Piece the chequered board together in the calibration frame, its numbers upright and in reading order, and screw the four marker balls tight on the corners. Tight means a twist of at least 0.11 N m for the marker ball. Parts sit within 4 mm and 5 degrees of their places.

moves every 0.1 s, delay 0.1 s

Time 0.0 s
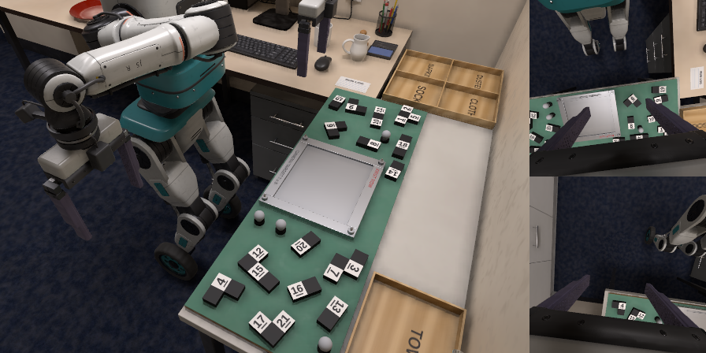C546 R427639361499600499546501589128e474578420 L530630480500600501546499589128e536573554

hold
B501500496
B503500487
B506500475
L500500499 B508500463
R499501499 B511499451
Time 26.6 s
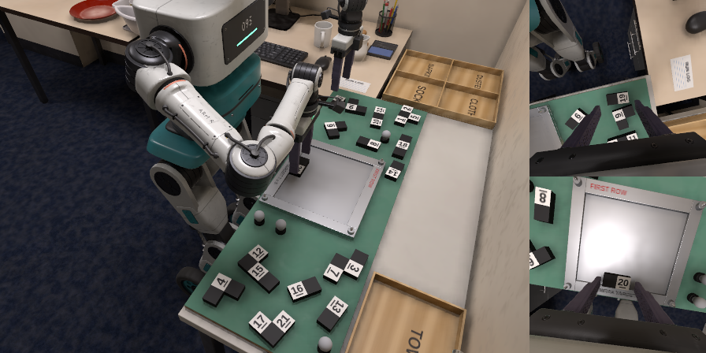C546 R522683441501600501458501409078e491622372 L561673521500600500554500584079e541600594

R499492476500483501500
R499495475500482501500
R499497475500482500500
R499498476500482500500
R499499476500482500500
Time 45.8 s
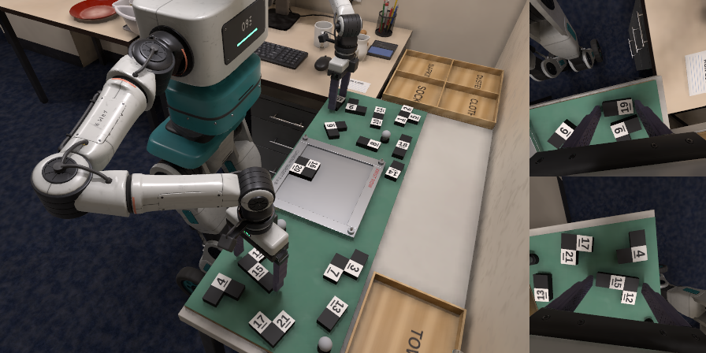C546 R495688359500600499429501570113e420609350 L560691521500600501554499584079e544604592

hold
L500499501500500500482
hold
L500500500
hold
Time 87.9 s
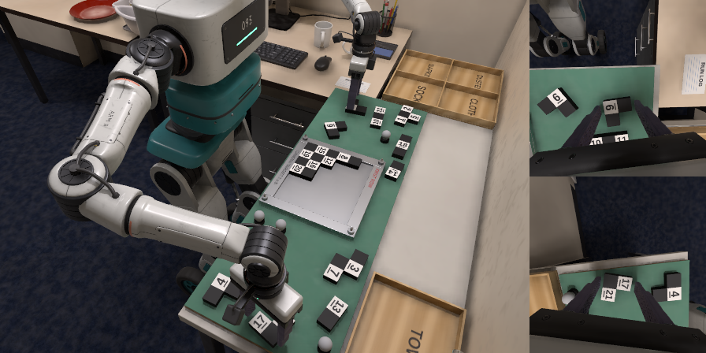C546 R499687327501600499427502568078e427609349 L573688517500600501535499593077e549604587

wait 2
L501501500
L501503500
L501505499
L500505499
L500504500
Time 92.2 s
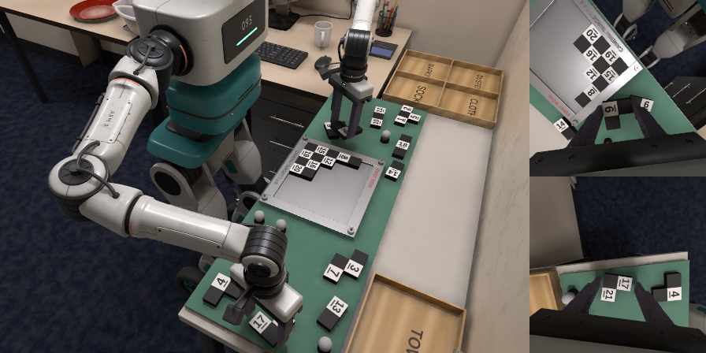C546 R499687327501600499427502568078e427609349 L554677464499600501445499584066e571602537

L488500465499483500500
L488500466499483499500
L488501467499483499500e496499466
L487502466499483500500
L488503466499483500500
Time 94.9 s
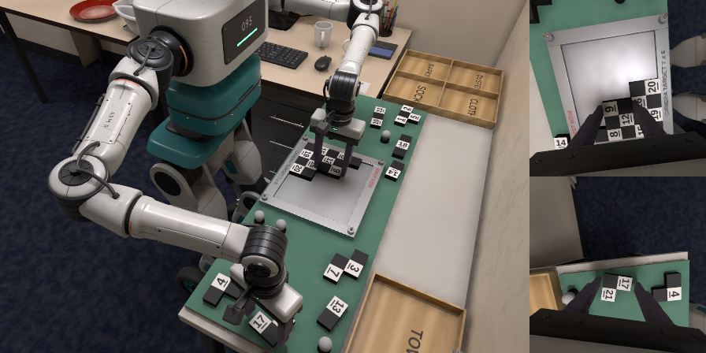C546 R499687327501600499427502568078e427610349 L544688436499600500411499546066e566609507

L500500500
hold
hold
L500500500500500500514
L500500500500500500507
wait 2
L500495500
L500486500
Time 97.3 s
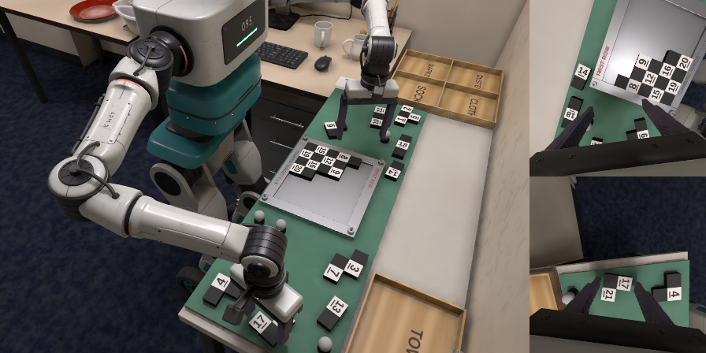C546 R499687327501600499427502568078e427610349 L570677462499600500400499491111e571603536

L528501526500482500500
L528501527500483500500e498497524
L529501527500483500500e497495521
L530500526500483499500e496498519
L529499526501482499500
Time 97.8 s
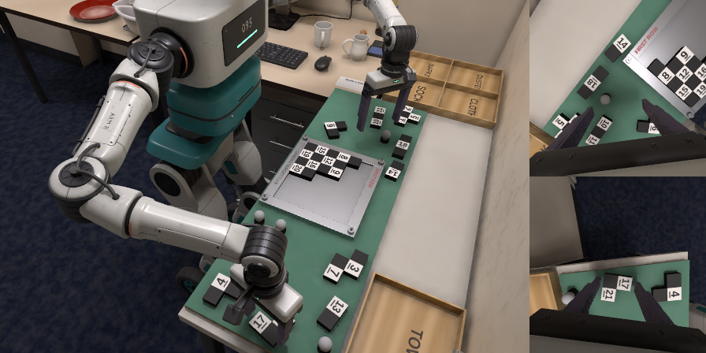C546 R500687327501600499427502568078e427610349 L586677476499600499409499458111e569602549

L528500526501482500500
L527500526500483500500
L527501527500483500500
L528502527500483500500
L529503527500483499500
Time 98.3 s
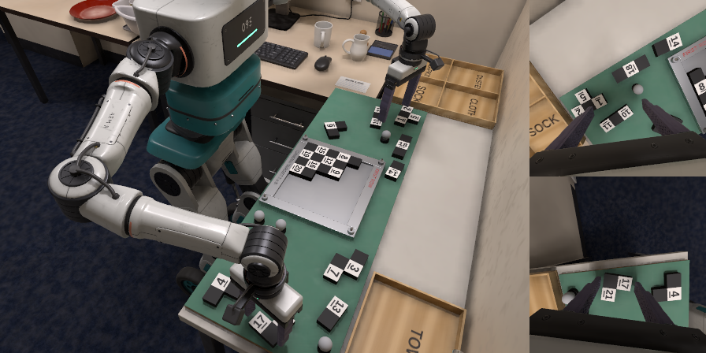C546 R499687327501600499427502568078e427610349 L602678491499600499428498430111e567603557

L529504526501483499500
L527507525501483500500
L519515518500488500500
L511521510500493499500
L505519504
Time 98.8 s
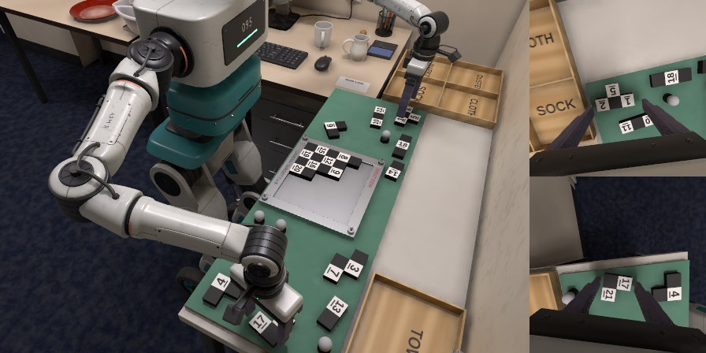C546 R499687327501600499427502568078e427610349 L613683502499600499448499415111e566605560

L501513501
L500507500
hold
hold
hold
R500501500
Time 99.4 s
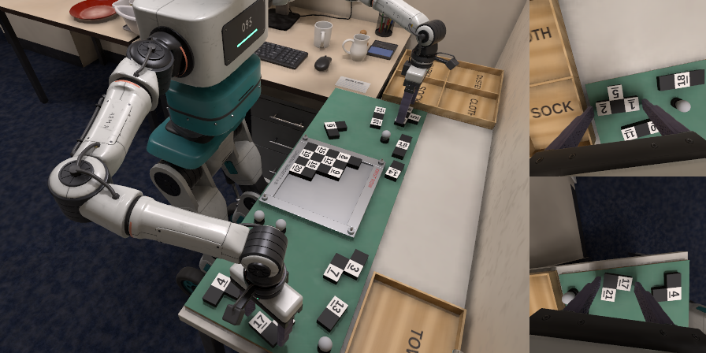C546 R499687327501600499427502568078e427610349 L614688503500600499449499414111e566607559

R501504499500501500500
R501506499
R500506500
R500504500
R500503500
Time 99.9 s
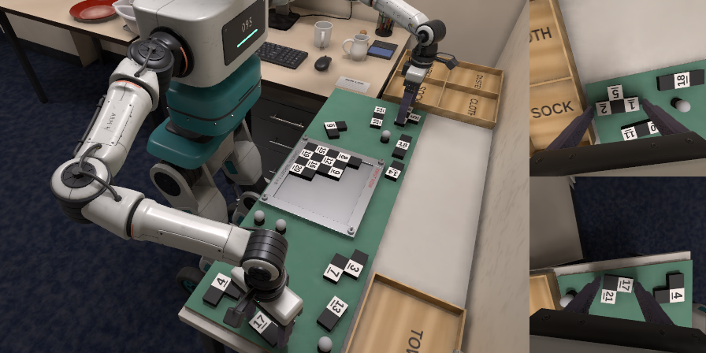C546 R500690327501600499427502569078e428611349 L614688503500600499449499414111e566607559

R500503500
hold
hold
hold
R500500500500500501484
hold
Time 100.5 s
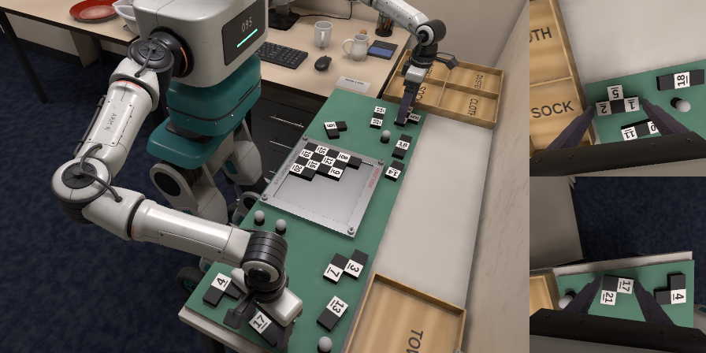C546 R500691327501600499427501569078e428611349 L614688503500600499449499414111e566607559

R500500500500500500500
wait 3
R500500500500500500494
hold
R500496500
R501488500
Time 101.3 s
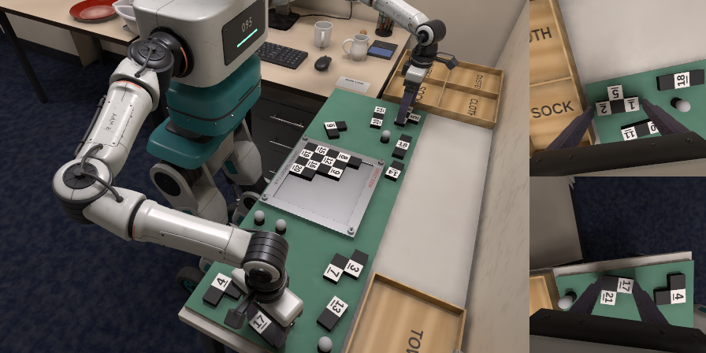C546 R500690327500600499427501569067e428611349 L614688503500600499449499414111e566607559

R501480502500498500500
R502475507500493500500
R503476512500488500500
R504482517500485500500
R503490515500486500500
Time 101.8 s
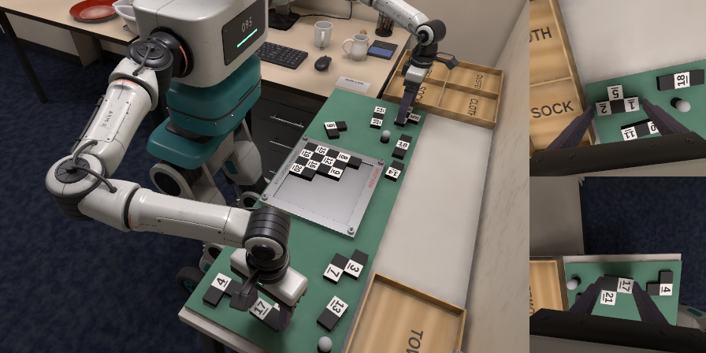C546 R501679332501600498417502556067e427608349 L614688503500600499449499414111e566607559

hold
R500500502
R500501501501500500500
R500500500
hold
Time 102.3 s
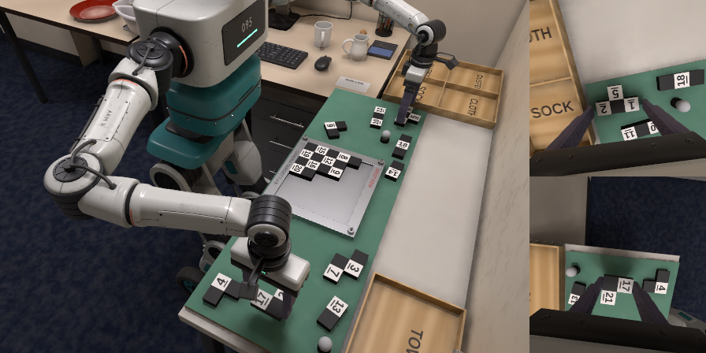C546 R501678334501600499414501550067e427608349 L614688503500600499449499414111e566607559

R501499504500496500500
R503497512500489500500
R504495517500484500500
R505495519500482500500
R505496519500481500500
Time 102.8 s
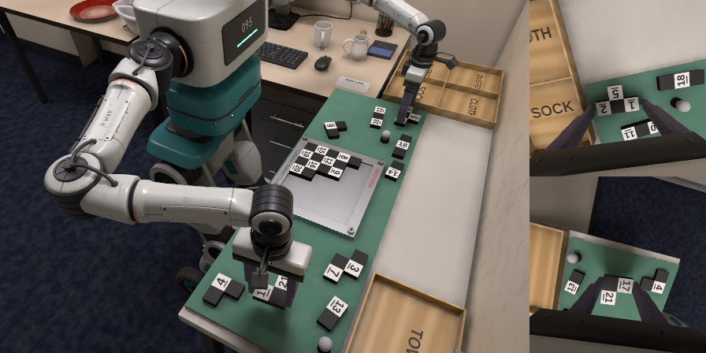C546 R502676340501600499405502531067e427608349 L614688503500600499449499414111e566607559

R504497519500481500500
R504498519500482500500
R504499519501482500500
R505499519501482500500e505497499
R505499519500482500500
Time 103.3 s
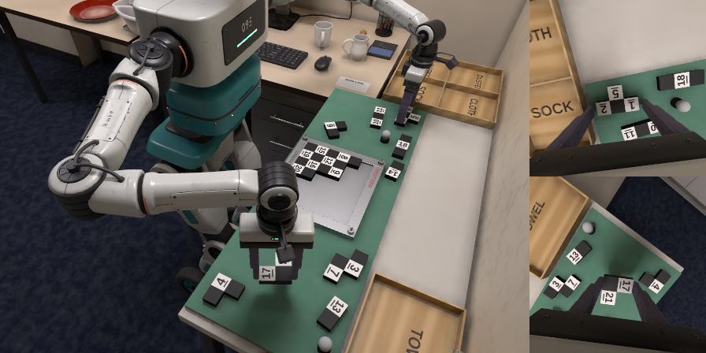C546 R504675351502600500400502495067e429608349 L614688503500600499449499414111e566607559

R505499519500482500500
R504500519500482500500
R504500519500482500500
R504500519501482500500
R505501519501481500500
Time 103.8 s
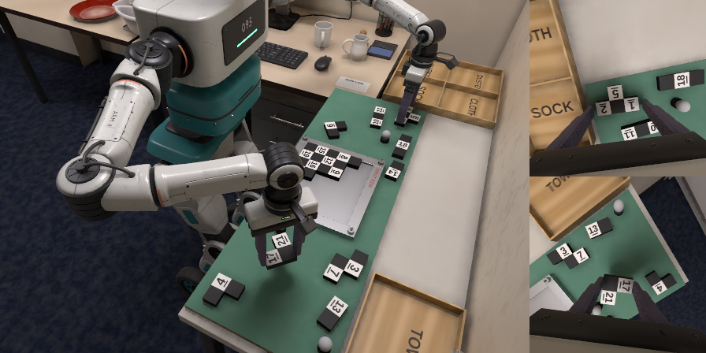C546 R506675361502600500407501464067e431608348 L614688503500600499449499414111e566607559

R504501519500481500500
R504500519500482500500
R504499519500482500500
R504499519500482500500
R505499519500482500500
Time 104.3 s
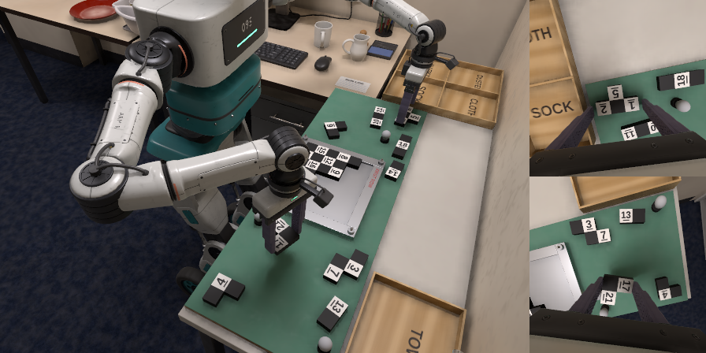C546 R508675371502600500425501433067e436610348 L614688503500600499449499414111e566607559

R505500519501482500500
R505500519501482500500
R504500519500482500500
R504500519500482500500
R504500519500482500500
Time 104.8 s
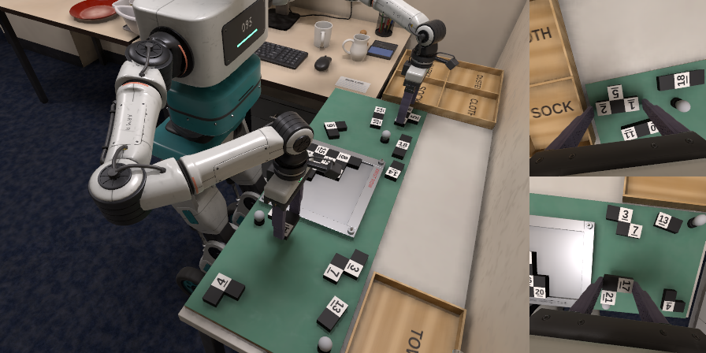C546 R510675383501600501456502410067e444611348 L614688503500600499449499414111e566607559

R504500519500482500500
R505500519500481500500
R505500519500481500500
R505500519501482500500
R504500519501482500500
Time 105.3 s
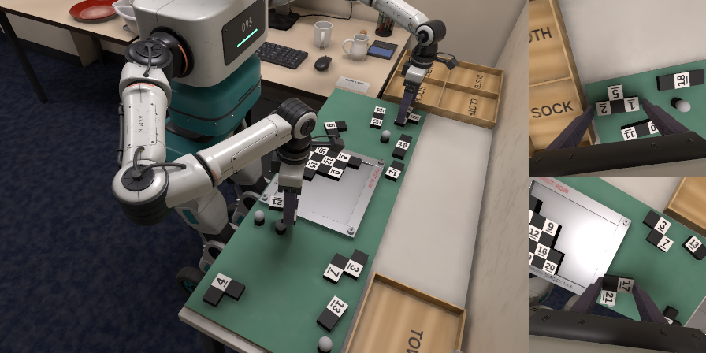C546 R513675393501600501490501400067e452613350 L614688503500600499449499414111e566607559

R504500519500482500500
R504500519500482500500
R504500519500482500500e516498504
R504500519500482500500
R505500519501482500500
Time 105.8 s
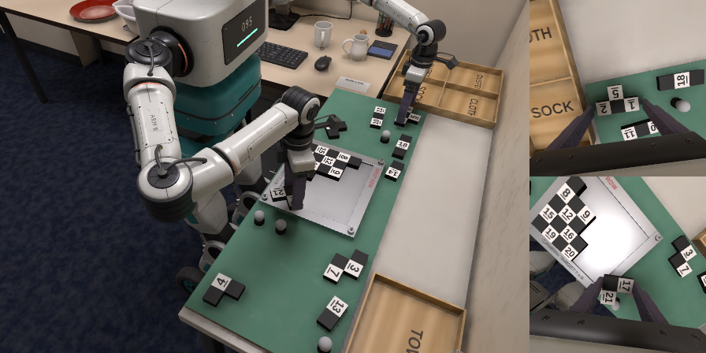C546 R515675402500600501522501402067e459614351 L614688503500600499449499414111e566607559

R504501519501482500500
R504501519500482500500
R504501519500482499500
R505500519500482499500
R505501519500481500500
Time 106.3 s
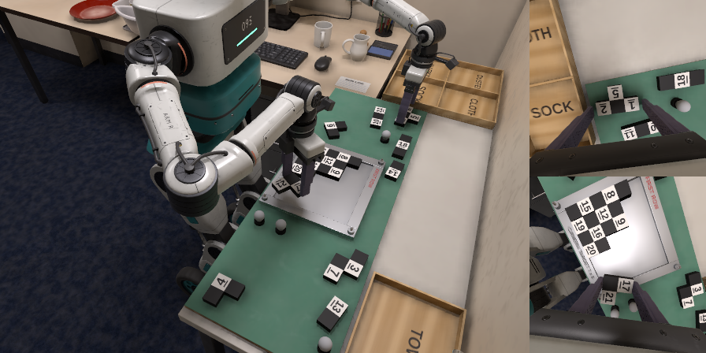C546 R517675414500600502558501418067e470615356 L614688503500600499449500414111e566607559

R504502519500481500500
R504502519500482500500
R505502519501482500500
R505504519501482500500
R504508516500484500500
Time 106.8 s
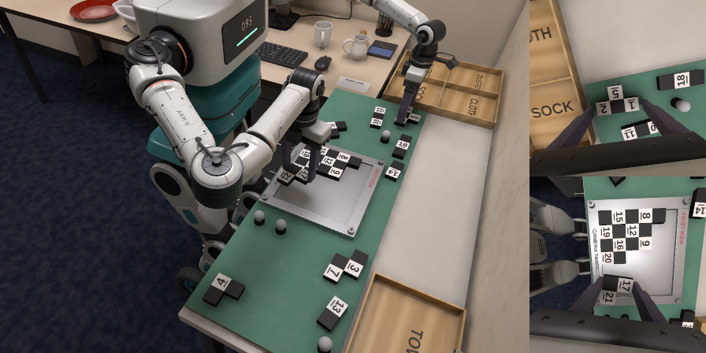C546 R520677424499600502583502444067e480616361 L614688503500600499449500414111e566607559

R503513511500489500500
R502516507500494500500
R500515503
R500510501
R500504500
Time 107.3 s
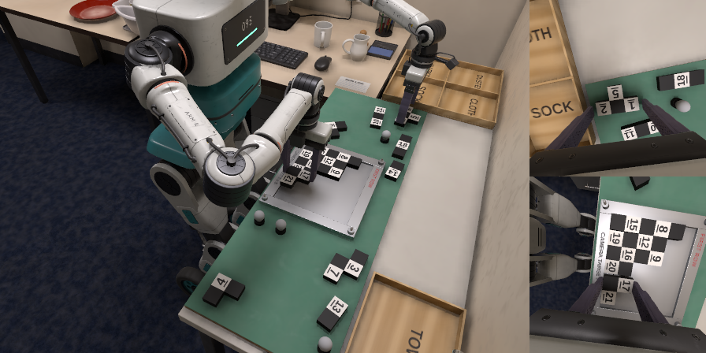C546 R521684427499600501589502454067e482619364 L614688503500600499449499414111e566607559

hold
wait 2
R499502500
R499504499
R499505499
R499505500
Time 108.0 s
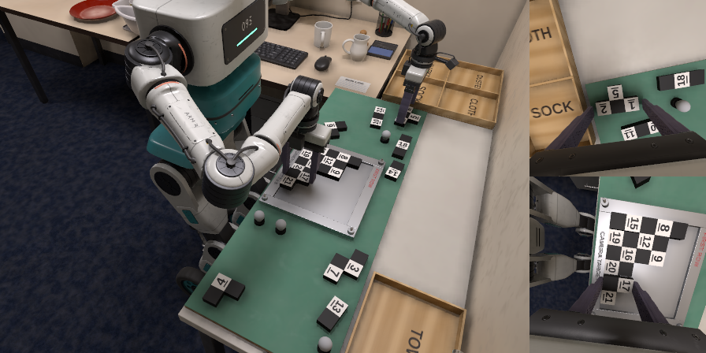C546 R520685427499600501588502453067e482620364 L614688503500600499449499414111e566607559

R500505501
R500505501
R500504501
R500503502
R500502503
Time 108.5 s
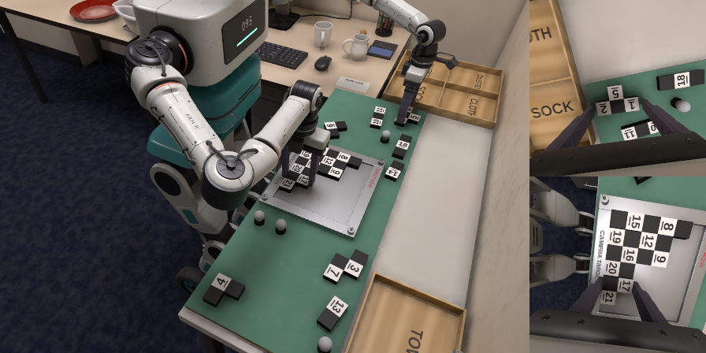C546 R520688427499600501588502453067e482622364 L614688503500600499449499414111e566607559

hold
R500500501
R500501501
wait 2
R500501500500500500514
R500501500500500500511
hold
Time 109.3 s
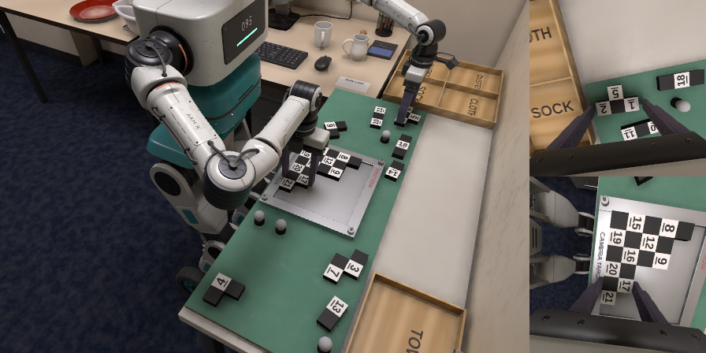C546 R520689428499600501588501453067e482622365 L614688503500600499449499414111e566607559

hold
hold
hold
R500497500
R500490500
R500482498500502500500
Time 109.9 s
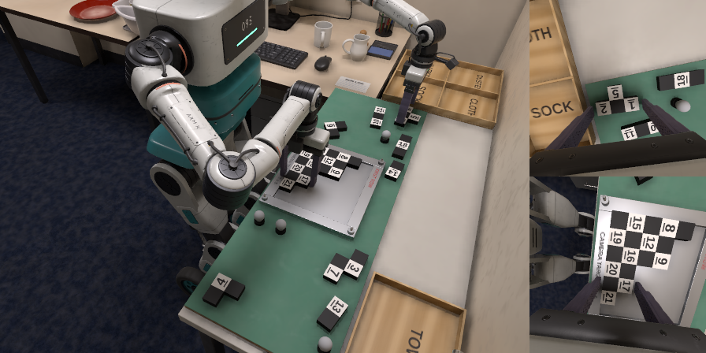C546 R520689428499600501588501453078e482622365 L614688503500600499449499414111e566607559

R501477488500507500500
R502477477500512500500
R504483470500516500500
R505490468500517500500
R504495468500518500500
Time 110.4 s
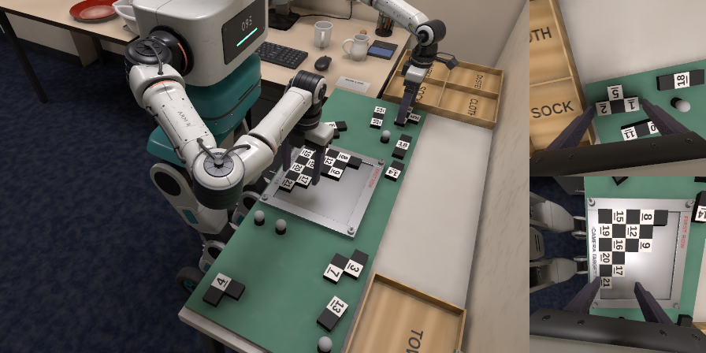C546 R521677418500600501577501436078e475616358 L614688503500600499449499414111e566607559

R504497468500518500500
R503499467500518500500
R503500467499518500500
R504500468499517500500
R504500468500517500500
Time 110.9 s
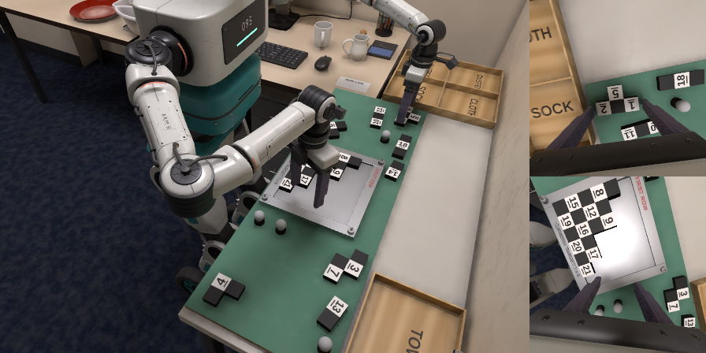C546 R523676400500600501551501414078e465614353 L614688503500600499449499414111e566607559

R504500467500518500500
R504500467500518500500
R504500467499517500500e490494496
R504501467499517500500
R504500467500518500500
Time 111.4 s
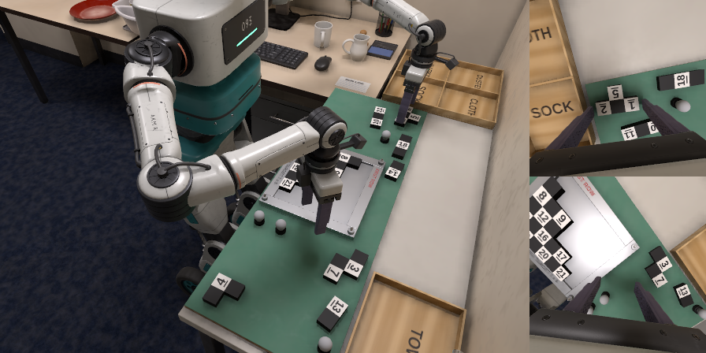C546 R526676382500600501519501402078e458612351 L614688503500600499449499414111e566607559

R504500467500518500500
R504500468499518500500
R505500468499518500500
R505499467499517500500
R504499467500517499500
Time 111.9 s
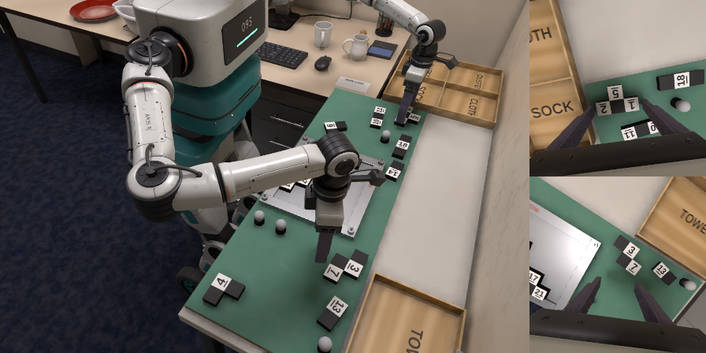C546 R528676365500600501485501401078e456612350 L614688503500600499449499414111e566607559

R504500468500518499500
R504501468499518500500
R504502468499517500500
R503503467499517500500
R503506467499518500500
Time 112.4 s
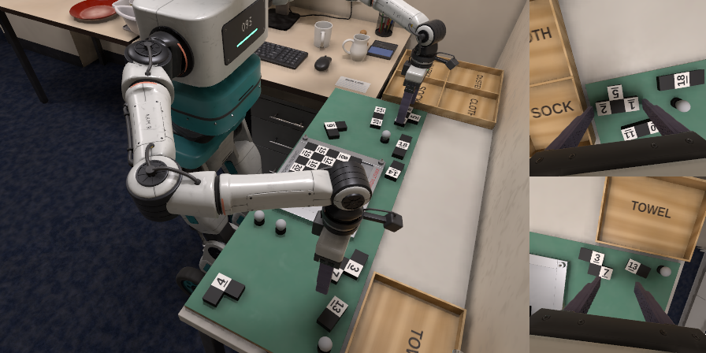C546 R531677349501600501456502410078e456612350 L614688503500600499449499414111e566607559

R504509470499516500500
R502517480500511500500
R501522490500506500500
R501519496499502499500
R500513499
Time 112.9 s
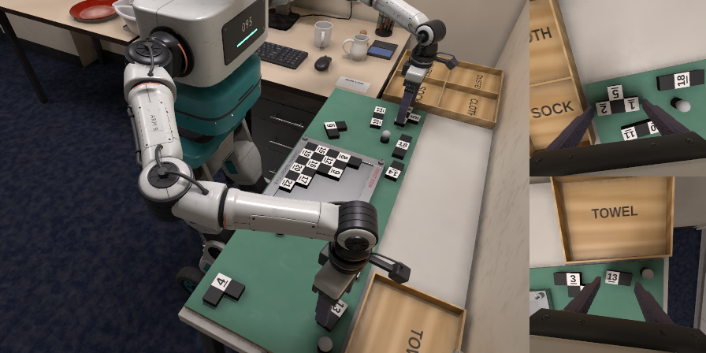C546 R532685336501600501435502424078e460615352 L614688503500600499449499414111e566607559

R500507500
hold
R500500500
hold
R500500499
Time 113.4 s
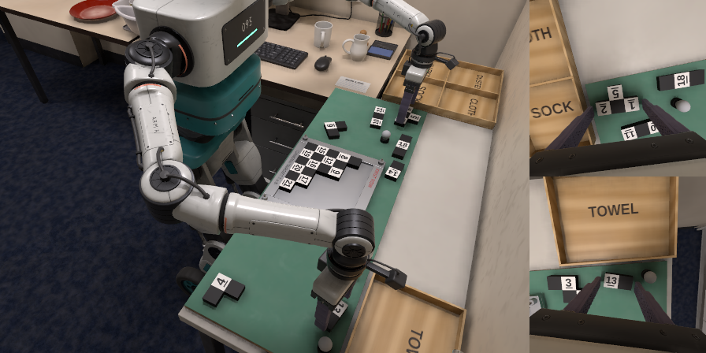C546 R532688336501600501435501424078e460615352 L614688503500600499449499414111e566607559

R500502498
R501504498
R501505499
R500505500
R500504500
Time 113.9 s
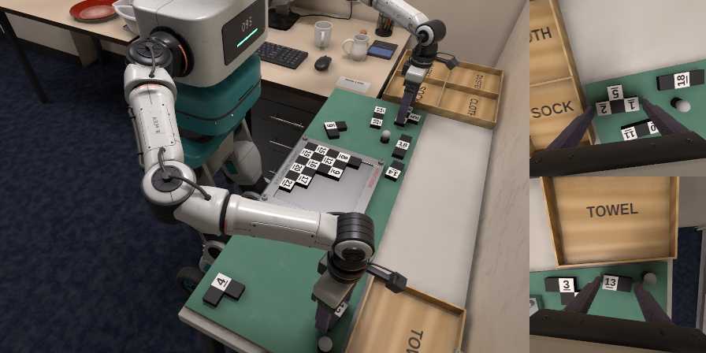C546 R533690335501600501435501424078e460616352 L614688503500600499449499414111e566607559

R500503500
R501502500
hold
R500500500
hold
R500500500500500501484
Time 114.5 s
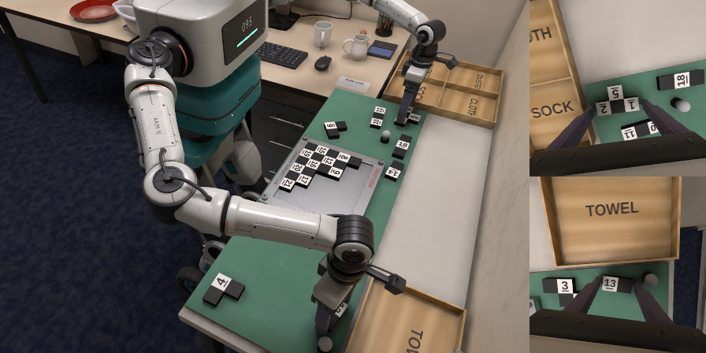C546 R533691335501600501435501424078e460616352 L614688503500600499449499414111e566607559

hold
R500500500500500500500
hold
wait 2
R500499500500500500495
R500492500
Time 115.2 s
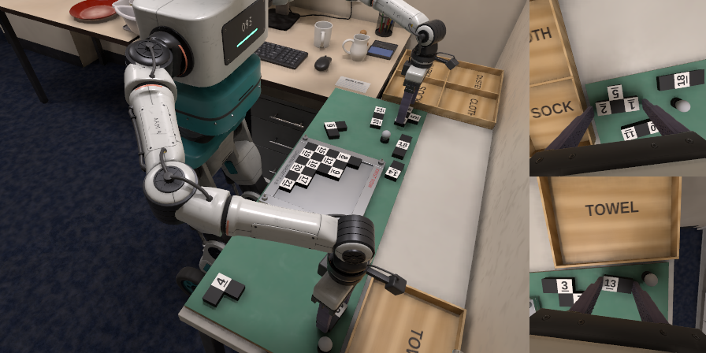C546 R533691335501600501435501424067e461616352 L614688503500600499449499414111e566607559

R500484501
R500477507
R501473516500499500500
R500477526500498500500
R500485534501497501500
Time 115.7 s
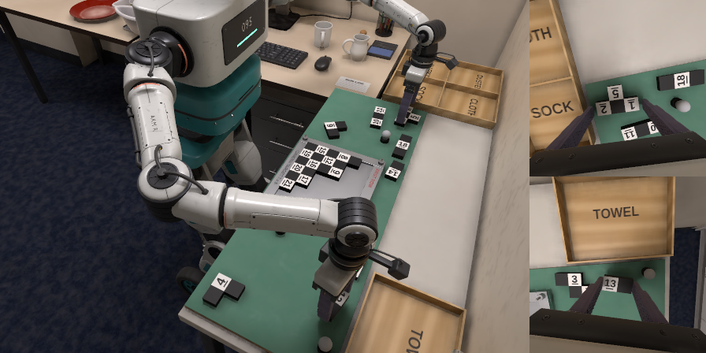C546 R533681338502600500435501424067e459613351 L614688503500600499449499414111e566607559

R501492537501497501500
R501495538501497500500
R501498538e502498500
R501499538501498500500
R501499538500497500500
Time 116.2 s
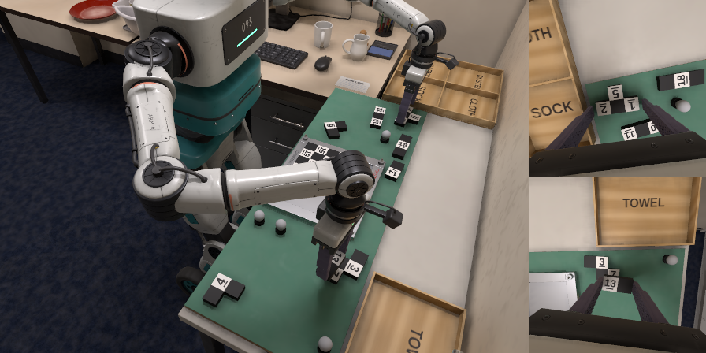C546 R533676360501600500439501421067e459612351 L614688503500600499449499414111e566607559

R500500538500497501500
R500501538501497501500
R501501538501497500500
R501500538500497500500
R501500537500497500500
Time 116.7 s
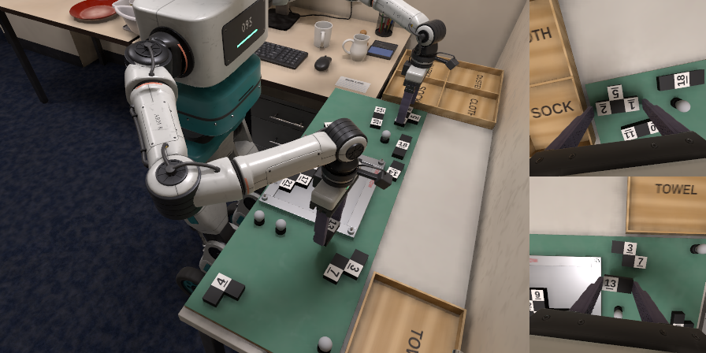C546 R533676381501600500444501417067e465614353 L614688503500600499449499414111e566607559

R501500537501498500500
R501500538501498500500
R501500538500497500500
R501500538500497500500
R501500539501497500500
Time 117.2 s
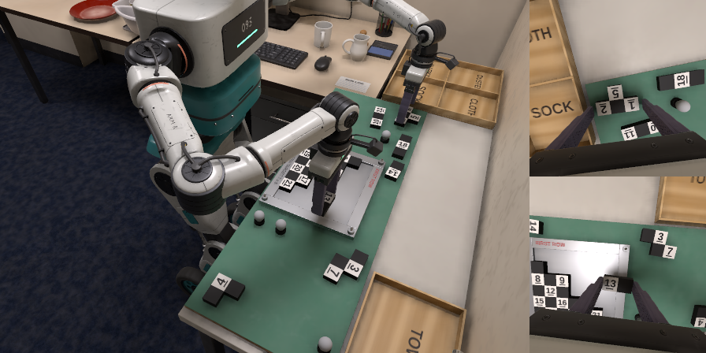C546 R533676402501600500448501415067e475616358 L614688503500600499449500414111e566607559

R501501539501497500500
R501503539500497500500
R501505537500498500500
R501510528501498500500
R500515518
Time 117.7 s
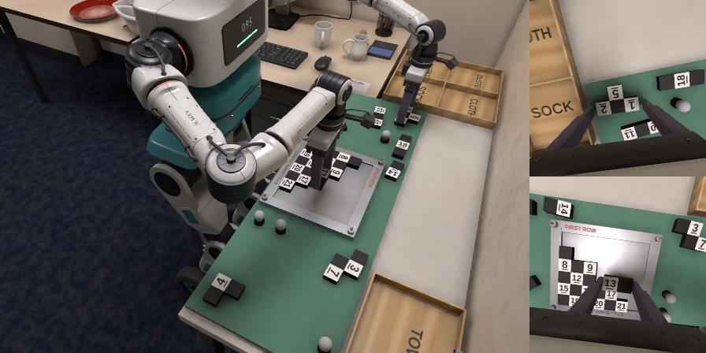C546 R534678423501600500452501412067e486619366 L614688503500600499449499414111e566607559

R500515509
R500512503
R500507500
hold
hold
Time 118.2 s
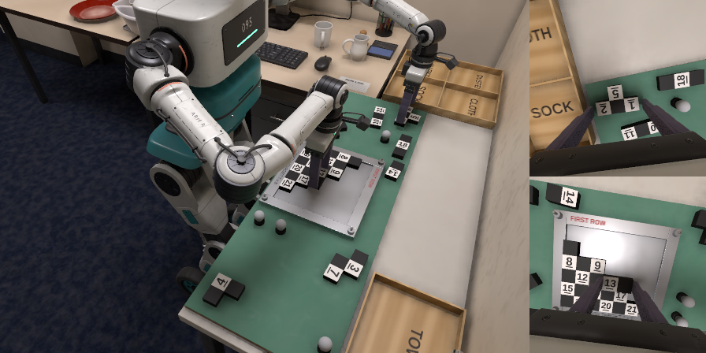C546 R534684427501600501453502412067e487622368 L614688503500600499449499414111e566607559

hold
R500500500
R500502500
R500503500499500500500
R500504500
R500504500
R500504500
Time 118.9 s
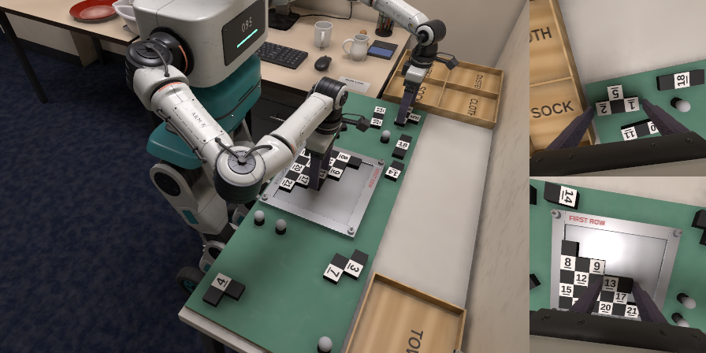C546 R534685426501600500453501412067e487622368 L614688503500600499449499414111e566607559

R499504501
R499502502500500501500
R499501502
hold
R500501501
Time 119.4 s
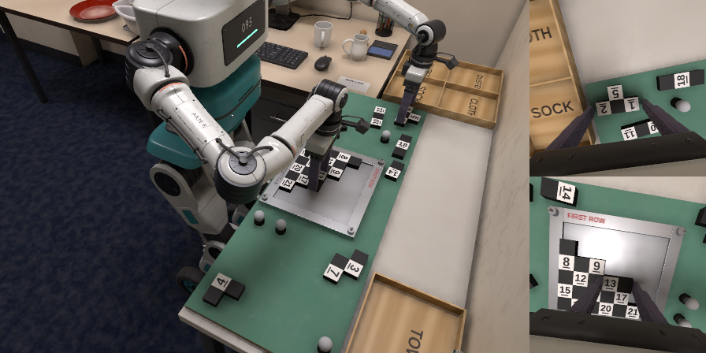C546 R533687427500600500453500412067e487623368 L614688503500600499449499414111e566607559

hold
hold
hold
R500500500500500500514
R500500500500500500511
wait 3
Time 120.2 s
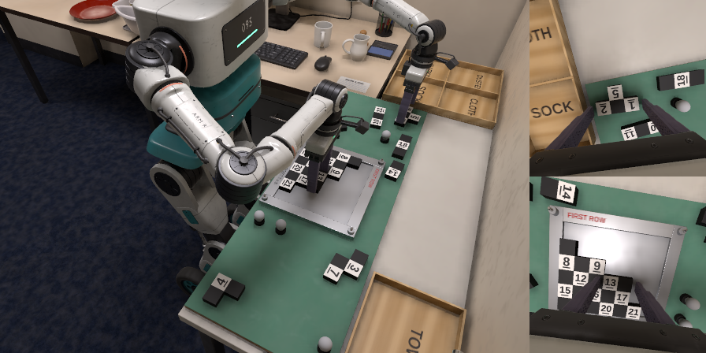C546 R533687427500600501453500412079e487623369 L614688503500600499449499414111e566607559

hold
R500495500
R500487500
R496479495500503500500
R488476484500509500500
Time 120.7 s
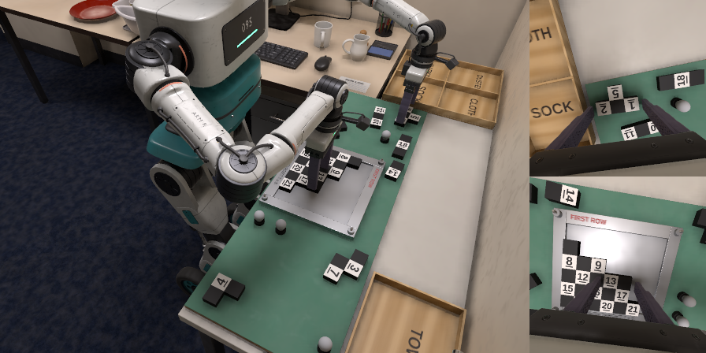C546 R533682426500600500451501413078e487621368 L614688503500600499449499414111e566607559

R482479475500514500500
R479486471500517500500
R477493470500518500500
R477497469500518501500
R477499468500518501500
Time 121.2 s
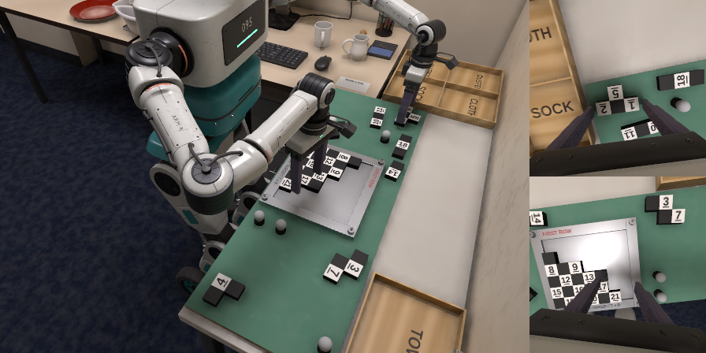C546 R523675413501600501429501429078e474618358 L614688503500600499449499414111e566607559

R476500469500519501500e462493485
R476500470500519501500
R476500469500518500500
R476500468500518500500
R477500469500518501500
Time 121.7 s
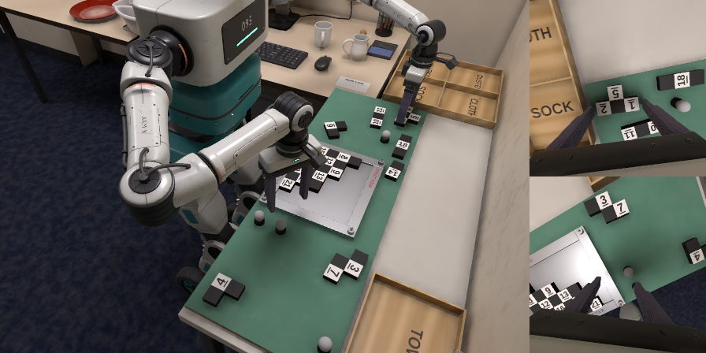C546 R510675395501600501409502459078e452615350 L614688503500600499449499414111e566607559

R477499469499518501500
R477499469499518500500
R477500469500518500500
R476500469500519501500
R477500468500519501500
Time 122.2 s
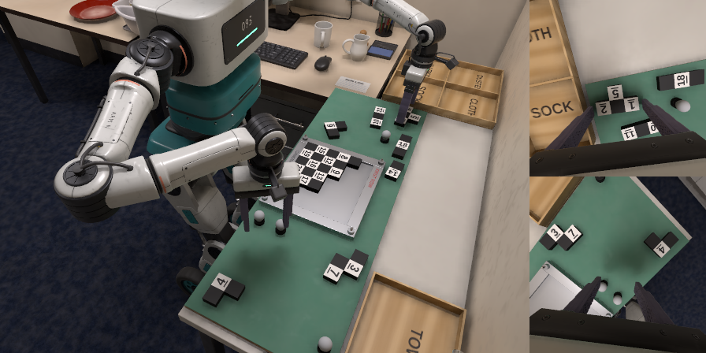C546 R497675376501600500400501497078e426609349 L614688503500600499449499414111e566607559

R477500469500518500500
R477501469500518500500
R477503469500518500500
R477506469500518500500
R477509470499518500500
